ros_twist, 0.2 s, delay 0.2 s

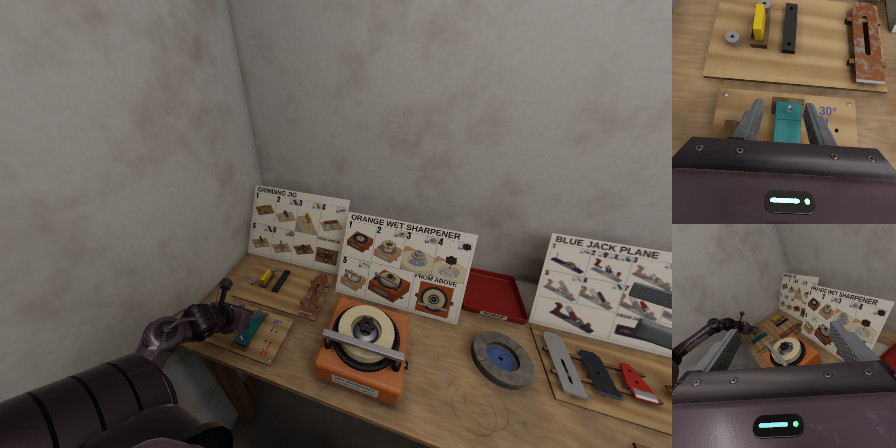R 473 -191 468, 28 94 -19, 92 -32 -24, 110. L 380 510 64, 67 15 -73, 22 -98 0, 49. Base. Camera 127 43 723, 70 42 -58, 51 -86 0

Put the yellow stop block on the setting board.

right_twist: {linear: {x: 0.001, y: 0.003, z: 0.000}, angular: {x: 0.00, y: 0.00, z: 0.00}}
right_gripper: {position: 0.110}
left_twist: {linear: {x: 0.183, y: 0.111, z: 0.001}, angular: {x: 0.03, y: -0.02, z: 0.00}}
left_gripper: {position: 0.049}
cmd_vel: {linear: {x: 0.000, y: 0.000}, angular: {z: 0.00}}
